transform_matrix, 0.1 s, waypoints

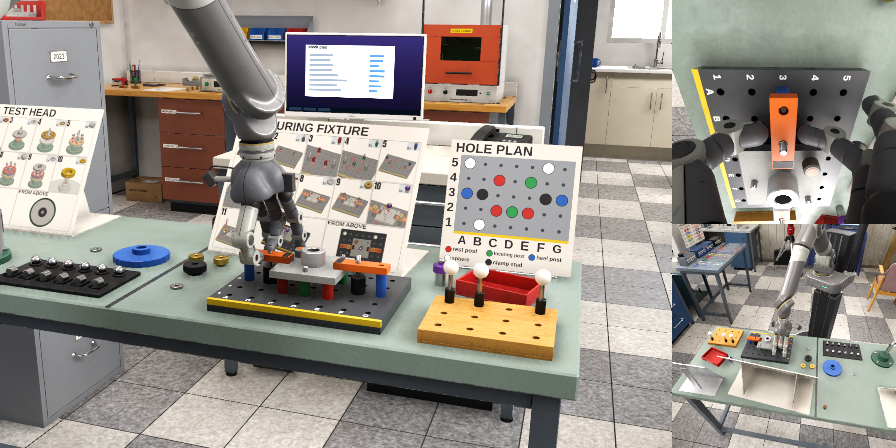R 632 112 45, 4 -2 -100, 87 50 3, 30, tips 0 -29 157, 30 94 176, 0 24 160, -30 94 176. Base. Camera -62 -912 440, 62 74 -26, 77 -64 1
matrix: -0.498 0.866 0.040 0.632 0.867 0.499 -0.016 0.112 -0.034 0.027 -0.999 0.045; gripper: 0.030; thumb: 0.000 -0.029 0.157; index: 0.030 0.094 0.176; middle: 0.000 0.024 0.160; ring: -0.030 0.094 0.176
base: 0.000 0.000 0.000

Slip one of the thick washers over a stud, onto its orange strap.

matrix: -0.494 0.869 0.036 0.632 0.869 0.495 -0.013 0.112 -0.029 0.025 -0.999 0.045; gripper: 0.032; thumb: 0.000 -0.030 0.157; index: 0.030 0.115 0.164; middle: 0.000 0.027 0.160; ring: -0.030 0.118 0.163
